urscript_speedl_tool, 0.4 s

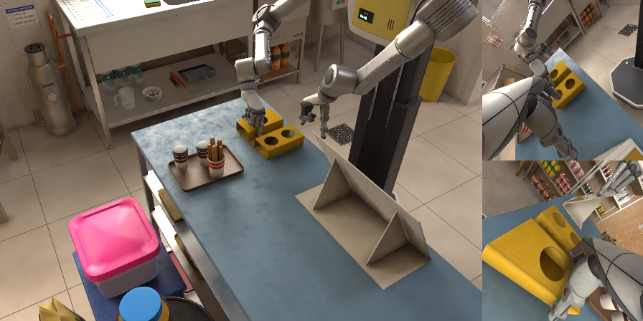R 41 1024 1379, -21 96 -16, 52 -3 -85, 74, tips 9 -12 132, 17 109 135, 7 48 82, -11 44 71. L 244 869 1166, -3 97 -22, 50 -18 -85, 73, tips 9 10 133, 16 -111 135, 7 -47 80, -11 -44 71. Base. Camera 1055, 0 66 75, 100 0 0

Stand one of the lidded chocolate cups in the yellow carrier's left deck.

speedl(in_tool([0.001, -0.002, 0.001, 0.00, 0.00, 0.00]), a=5) # right
rq_move(87) # right
set_thumb([0.000, 0.000, 0.000]) # right
set_index([-0.002, 0.007, -0.002]) # right
set_middle([0.001, -0.001, -0.003]) # right
set_ring([0.000, 0.000, 0.000]) # right
speedl(in_tool([0.000, 0.000, 0.000, 0.00, 0.00, 0.00]), a=5) # left
rq_move(78) # left
set_thumb([0.000, 0.000, 0.000]) # left
set_index([0.000, 0.000, 0.000]) # left
set_middle([0.000, 0.000, 0.000]) # left
set_ring([0.000, 0.000, 0.000]) # left
set_base([0.000, 0.000, 0.000])
